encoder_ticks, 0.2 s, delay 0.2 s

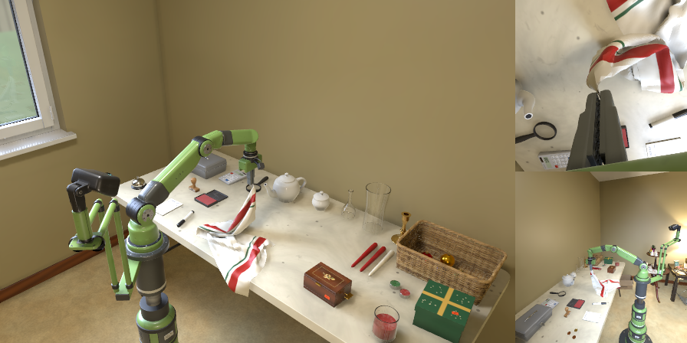R joints -45 57 47 -26 90 60, 397 398 219, 0 1 -100, -67 -74 -1, 2. Camera 363 -1301 1153, 3 89 -45, 100 -4 0
1537,2700,2584,1750,3069,2734,2

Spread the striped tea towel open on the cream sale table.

1520,2743,2535,1769,3045,2963,4
